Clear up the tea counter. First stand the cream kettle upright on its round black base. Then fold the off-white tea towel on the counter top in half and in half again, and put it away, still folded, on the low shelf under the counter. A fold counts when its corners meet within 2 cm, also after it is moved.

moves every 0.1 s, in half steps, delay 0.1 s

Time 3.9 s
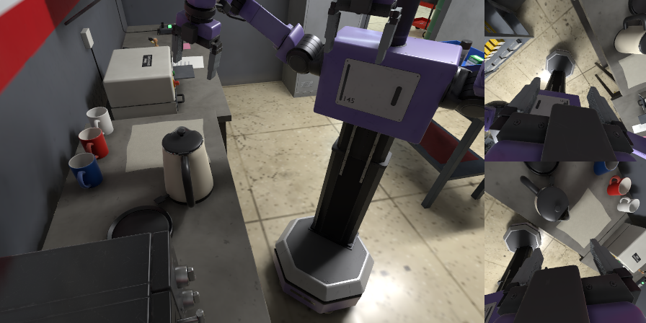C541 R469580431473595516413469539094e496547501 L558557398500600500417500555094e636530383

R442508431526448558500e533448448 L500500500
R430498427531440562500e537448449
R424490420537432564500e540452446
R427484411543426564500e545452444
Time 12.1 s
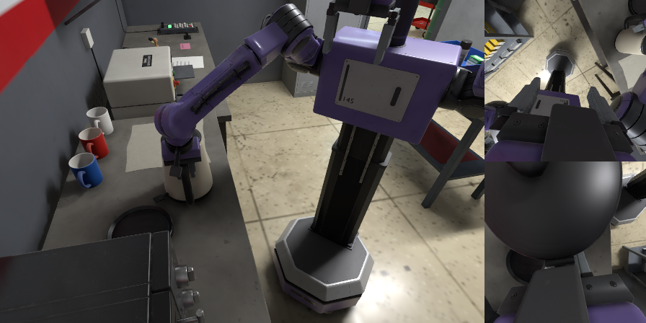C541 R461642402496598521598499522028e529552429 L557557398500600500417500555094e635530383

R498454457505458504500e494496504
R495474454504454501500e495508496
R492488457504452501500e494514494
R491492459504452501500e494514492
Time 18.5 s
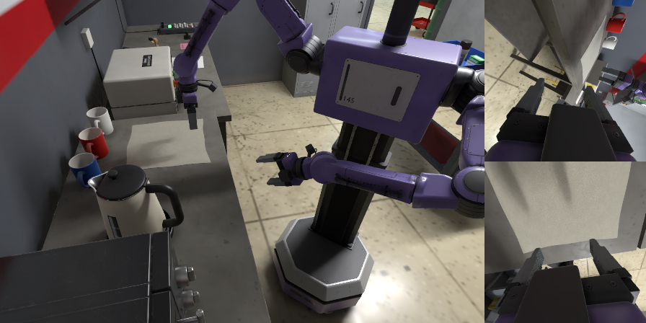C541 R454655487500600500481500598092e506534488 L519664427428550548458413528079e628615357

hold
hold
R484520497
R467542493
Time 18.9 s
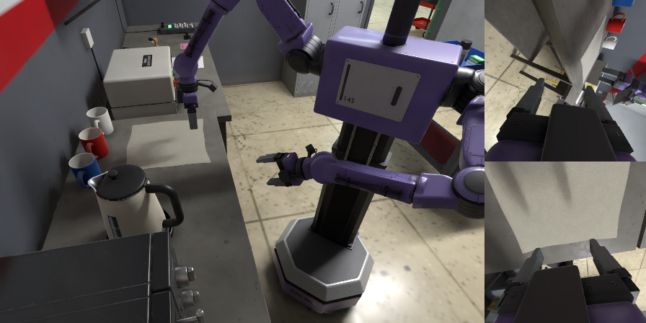C541 R454655487500600500481500598092e506534488 L519664427428550548458414528079e628615357

R443572488
R430590488
R436592490
R454582492
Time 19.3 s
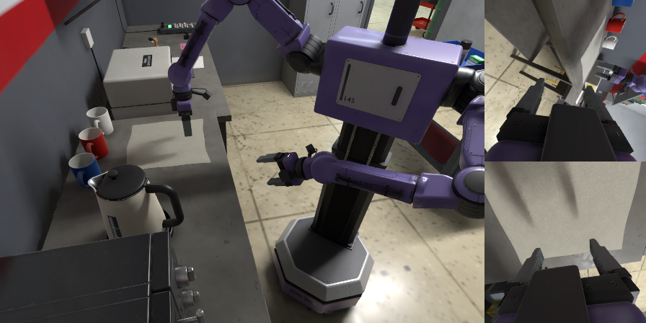C541 R446666486500600500481500598092e495546487 L520664427428550548458414528079e628615357

R476564496
R491546497
R498528499
hold
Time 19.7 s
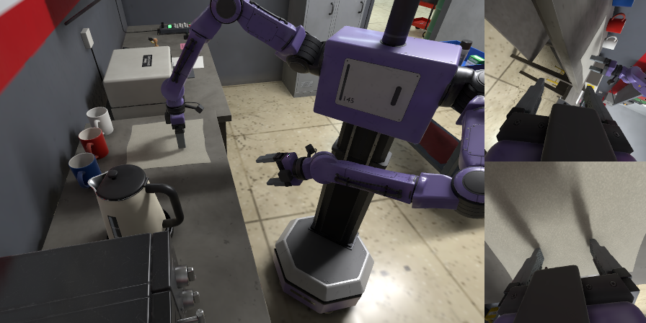C541 R441676485500600500481500598092e490553487 L519664427428550548458414528079e628615357

hold
hold
hold
R522508493
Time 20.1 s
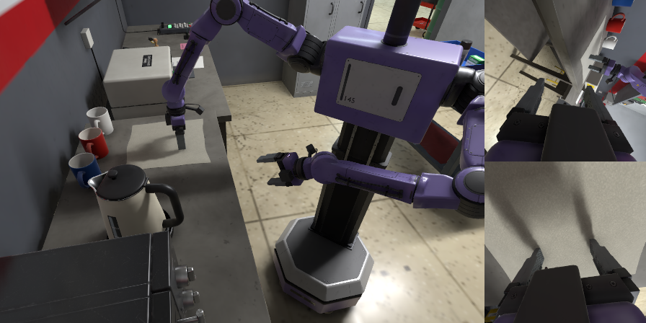C541 R441677485500600500481500598092e490554487 L520664427428550548458413528079e628615357

R545508482
R575508469
R594508461501498498500
R604508456
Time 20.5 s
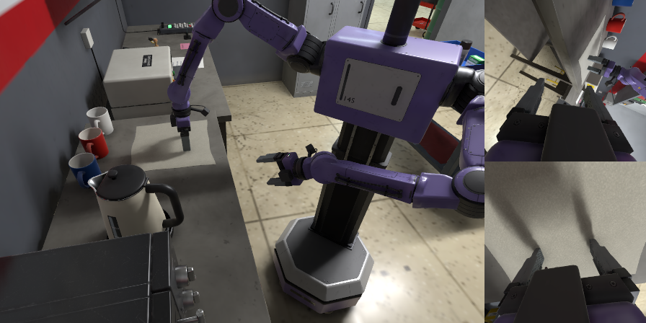C541 R450677481499600500481500598092e492550484 L520664427428550548458413528079e628615357

R605508454
R594508461
R577504468
R552486480
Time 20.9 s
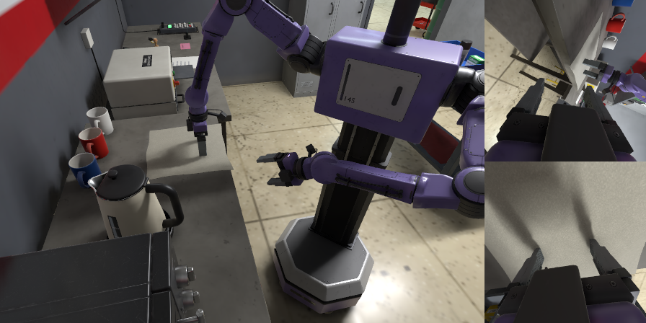C541 R465677474500600500480500598092e497544478 L520664427428550548458413528079e628615357

R528464493498502499500
R516438516492504499500
R516426539483508500500
R521440556475510500500
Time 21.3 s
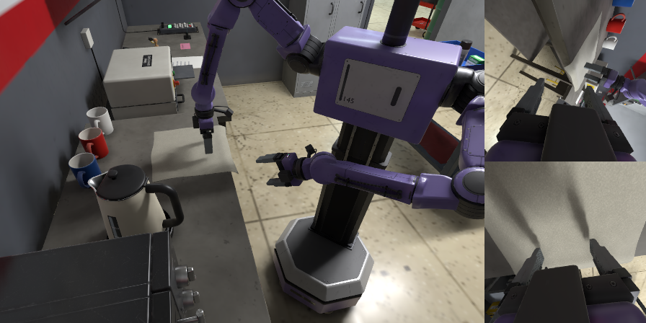C541 R469669475500600496482503598092e503537483 L519664427428550548458413528079e628615357

R524466564473512499500e534478626
R528486565472514496496e522492588
R527494567470514496500e516496544
R526492571467516497496e509496518
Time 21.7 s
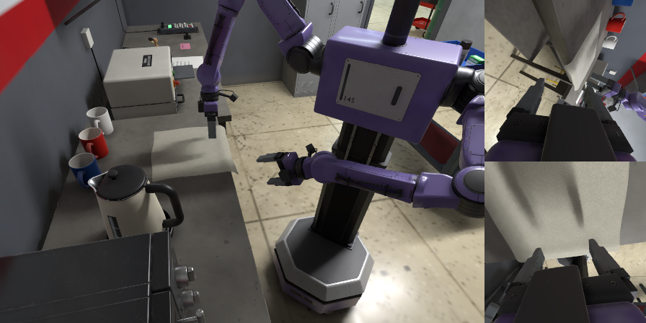C541 R474665486500598480490520597088e508534500 L519664427428550548458414528079e628615357

R525488574464516500500e501502515
R526486583459518503500e492510523
R526486590457520502500e485520531
R526486596457520502496e478532539
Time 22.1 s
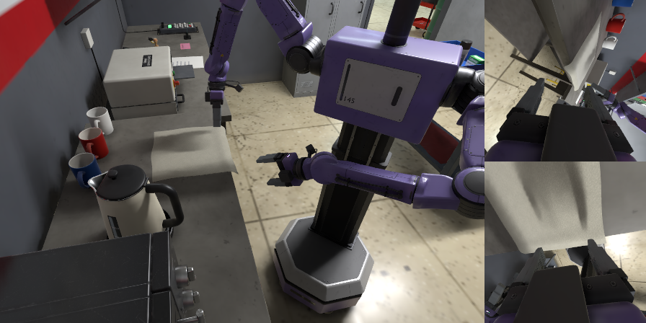C541 R478663499497591459500541591085e507535503 L520664427428550548458413528079e628615357

R526486596457520502500e473542546
R528486595458520500500e468552550
R529500586458520500500e459572558 L490510505
R526522577458520500500e450598563 L477526517
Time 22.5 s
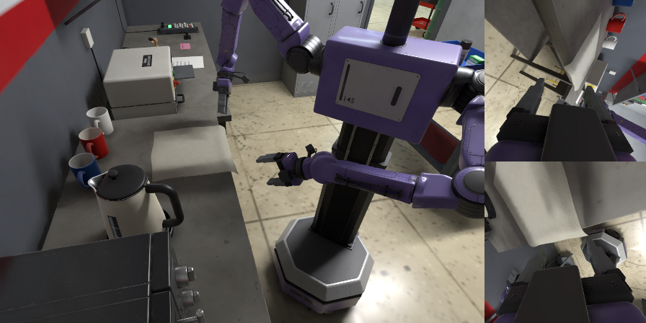C541 R483660514490578439509562578081e503543511 L519664427428550548458413528079e627615357

R521558556459516503500e445626566 L455552533
R510592533463512504500e444648557 L435576545
R504602512469510504500e456644546 L430582548
R502592501477508505500e470624532 L440572543
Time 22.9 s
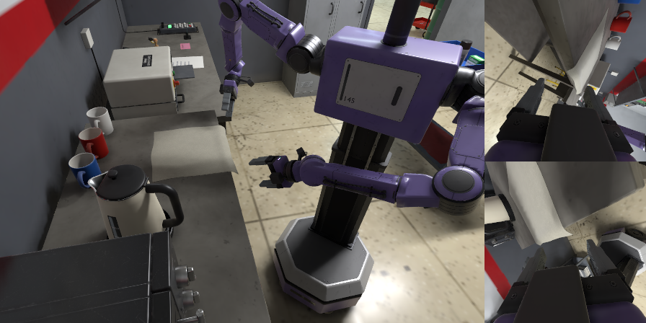C541 R485672522483563424514578561081e494565521 L510674434428550548458414528079e618621365

R503562499486506504500e485586520 L461548527
R503532497 L483524513
L495508502
hold
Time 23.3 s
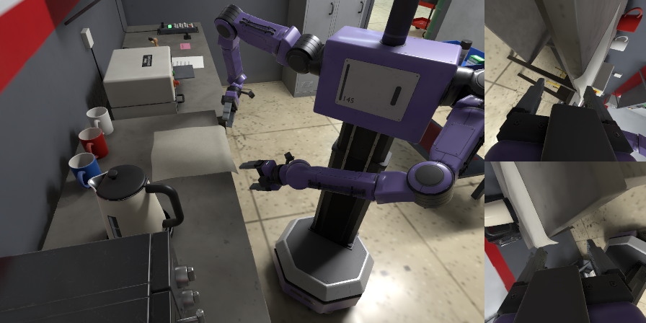C541 R486680521481557420514582556081e492576524 L506680437428550548458413528079e613623371

hold
hold
R498496489 L488496509
R496492475e493488483 L478492515
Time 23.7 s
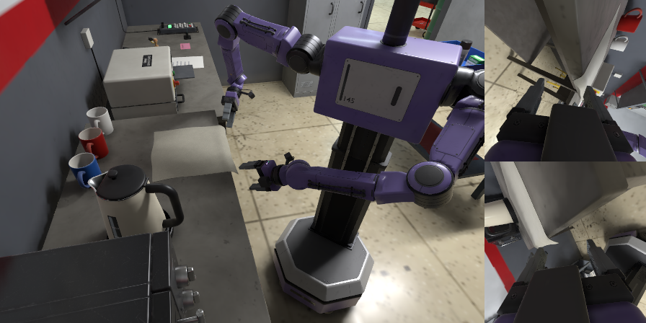C541 R485680521480558421514582556081e492576524 L505680437428550548458414528079e613624371

R492488461e490480473 L467488522
R490486456e488482468 L462488523
R487486453e489478466 L460486524
R489486454e489482466 L460486524
